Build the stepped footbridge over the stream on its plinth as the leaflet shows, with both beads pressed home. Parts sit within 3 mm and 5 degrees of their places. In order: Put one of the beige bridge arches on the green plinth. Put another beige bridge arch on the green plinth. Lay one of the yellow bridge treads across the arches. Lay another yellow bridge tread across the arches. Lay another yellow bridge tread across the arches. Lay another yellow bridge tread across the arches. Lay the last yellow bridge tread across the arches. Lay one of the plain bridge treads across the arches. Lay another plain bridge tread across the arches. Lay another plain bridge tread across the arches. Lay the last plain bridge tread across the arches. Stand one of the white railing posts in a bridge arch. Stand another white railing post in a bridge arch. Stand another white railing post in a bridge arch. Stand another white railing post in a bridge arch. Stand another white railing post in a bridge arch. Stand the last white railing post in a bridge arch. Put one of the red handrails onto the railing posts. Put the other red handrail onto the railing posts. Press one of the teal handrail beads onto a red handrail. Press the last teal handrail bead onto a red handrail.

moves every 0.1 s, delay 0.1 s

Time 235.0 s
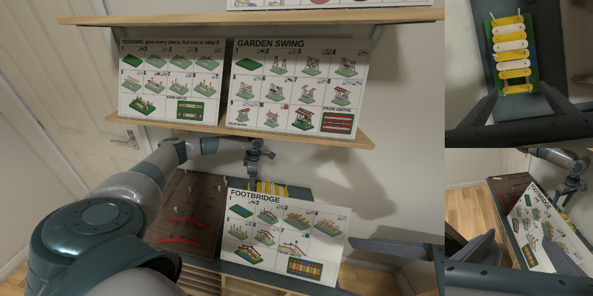C535 R566598282447571547567500574113e644596193 L535660394510599498478500403099e447589372 E542536

L431502487500502501500
L431505483
L431505480500502501500
L431505479499502501500
L432504479499503501500
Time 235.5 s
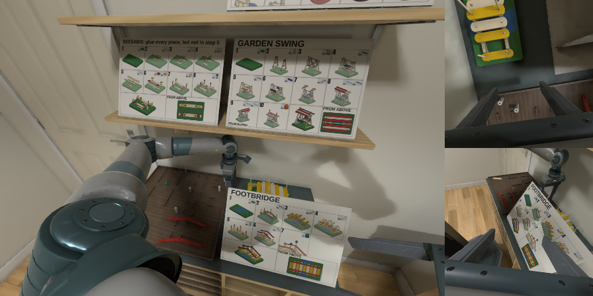C535 R566598283447571547567500574113e645596193 L508662388509600498475501403099e420583368 E542536

L433504479499503501500
L433504478500504501500
L432503477500504502500
L432502477500505502500
L432501477500505502500
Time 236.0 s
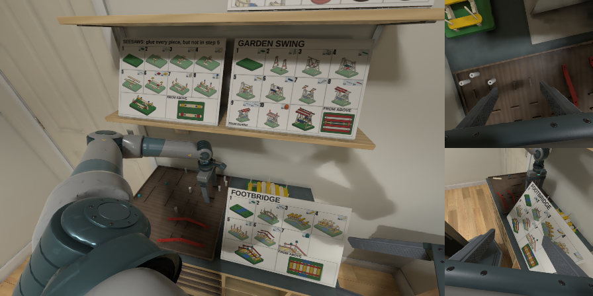C535 R566598283447571547567500574113e645596194 L483664381507600498471500404099e402575361 E542536

L433500477500505502500
L433500477500505502500
L432500476500506502500
L430500476500506501500
L429500478500506501500e471453469
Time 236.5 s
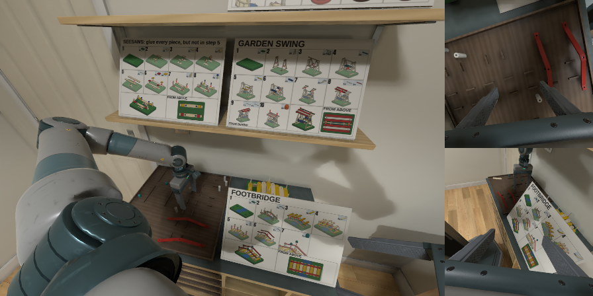C535 R566598283447571547567500574113e645596194 L456665373505600498464500407099e384557350 E542536

L429499481500507501500
L429499483501507502500
L428500484501508502500
L428500484501507502500
L429499484501508502500
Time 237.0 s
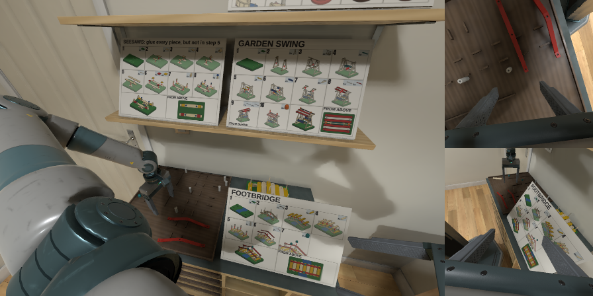C535 R566598283447571547567500574113e645596194 L425665366503600499453500411099e373535336 E542536

L430499483500507502500
L431500484501508502500
L433502484501507502500
L437503485501506502500e497484487
L445504488
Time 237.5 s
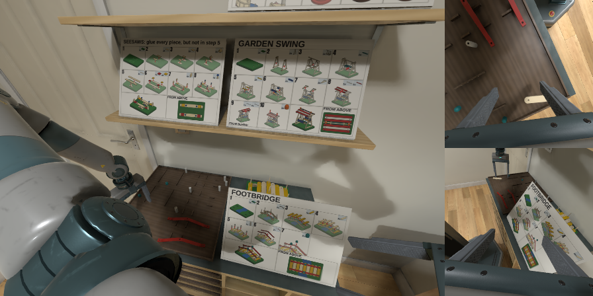C535 R567598283447571547567500574113e645596194 L400666361501600500445500416099e372525330 E542536

L455504491500502501500
L465503493
L473501495
L483500497
hold
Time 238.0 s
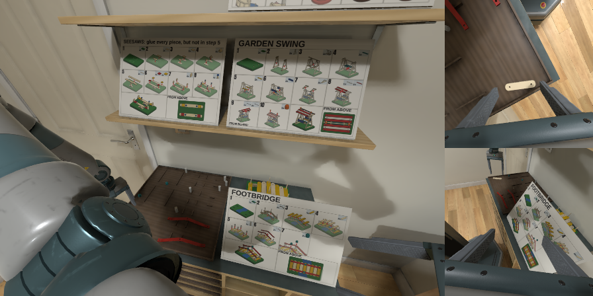C535 R567598283447571547567500574113e645596194 L384667358500600500443500418099e371522327 E542536

hold
hold
hold
L500507498500500500497
L501515498
L502519498
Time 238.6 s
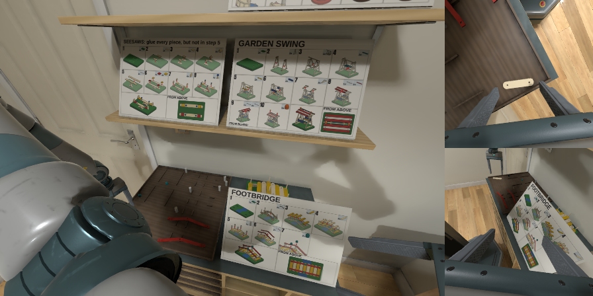C535 R567598283447571547567500574113e645596194 L382668358500600500443500418096e371522327 E542536

L502518499
L502514500
L502511499
L501506499501500501503
hold
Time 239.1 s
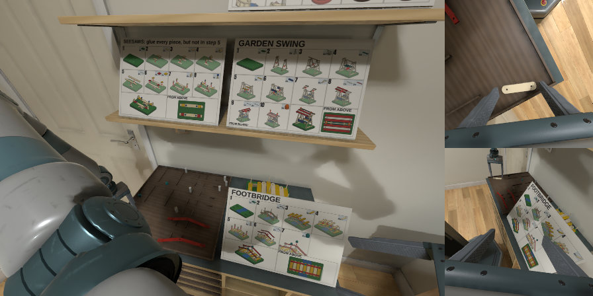C535 R567598283447571547567500574113e645596194 L383675358500600500443500418096e372528330 E542536

L500500499500500501495
L500499499500500500500
hold
hold
hold
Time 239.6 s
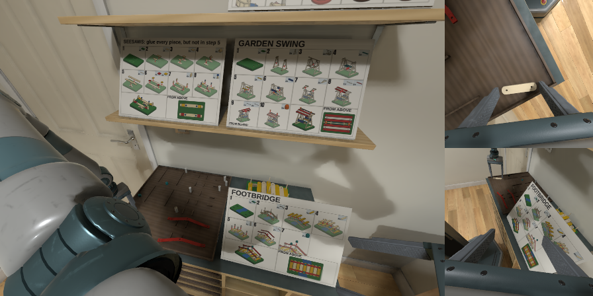C535 R567598283447571547567500574113e645596194 L383676358499600500443500418094e372528331 E542536

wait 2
L501500498
L501501498
L501502498
L500504498
L500505499
L500506499
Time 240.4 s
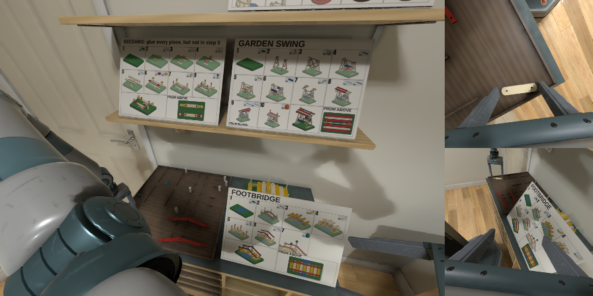C535 R567598283447571547567500574113e645596194 L383677358499600500443500418094e372529332 E542536

L500506499
L500506499
L500505499
L500503499
hold
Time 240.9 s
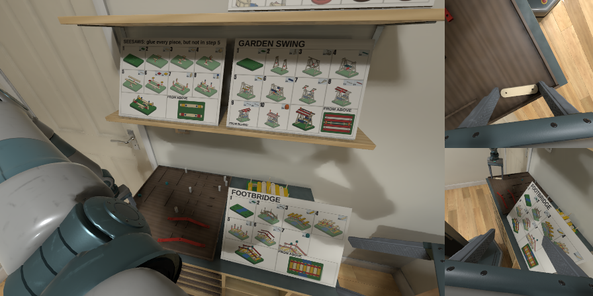C535 R567598283447571547567500574113e645596194 L383680358500600500443500418094e372532333 E542536

L500500499
hold
hold
L500499499501501500495
hold
L500499498500500500495
